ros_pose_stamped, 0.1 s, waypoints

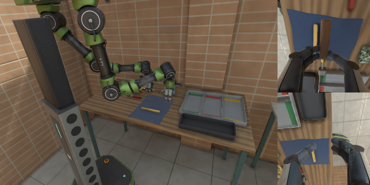R 427 -440 223, 0 0 -100, -96 -28 0, 39, tips 0 -29 146, 12 28 146, -12 27 146. L 519 -195 171, 0 0 -100, 96 27 0, 17, tips 0 17 145, 12 -17 146, -12 -16 146. Base. Camera -374 -928 771, 63 62 -47, 66 -74 -8
right_pose: {position: {x: 0.4272, y: -0.4401, z: 0.2225}, orientation: {x: 0.799, y: -0.602, z: -0.002, w: 0.001}}
right_gripper: {position: 0.0389}
right_thumb: {thumb_x: 0.0000, thumb_y: -0.0285, thumb_z: 0.1456}
right_index: {index_x: 0.0115, index_y: 0.0276, index_z: 0.1463}
right_middle: {middle_x: -0.0115, middle_y: 0.0274, middle_z: 0.1464}
left_pose: {position: {x: 0.5188, y: -0.1953, z: 0.1707}, orientation: {x: -0.604, y: -0.797, z: -0.001, w: 0.003}}
left_gripper: {position: 0.0168}
left_thumb: {thumb_x: 0.0000, thumb_y: 0.0174, thumb_z: 0.1450}
left_index: {index_x: 0.0115, index_y: -0.0167, index_z: 0.1461}
left_middle: {middle_x: -0.0115, middle_y: -0.0162, middle_z: 0.1461}
base: {forward: 0.0000, left: 0.0000, turn_left: 0.000}

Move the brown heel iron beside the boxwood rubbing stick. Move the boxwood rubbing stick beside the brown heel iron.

right_pose: {position: {x: 0.4272, y: -0.4401, z: 0.2025}, orientation: {x: 0.799, y: -0.602, z: -0.001, w: -0.003}}
right_gripper: {position: 0.0391}
right_thumb: {thumb_x: 0.0000, thumb_y: -0.0284, thumb_z: 0.1456}
right_index: {index_x: 0.0115, index_y: 0.0277, index_z: 0.1463}
right_middle: {middle_x: -0.0115, middle_y: 0.0275, middle_z: 0.1464}
left_pose: {position: {x: 0.5188, y: -0.1953, z: 0.1507}, orientation: {x: -0.604, y: -0.797, z: -0.001, w: 0.003}}
left_gripper: {position: 0.0028}
left_thumb: {thumb_x: 0.0000, thumb_y: 0.0047, thumb_z: 0.1405}
left_index: {index_x: 0.0115, index_y: -0.0043, index_z: 0.1414}
left_middle: {middle_x: -0.0115, middle_y: -0.0048, middle_z: 0.1421}
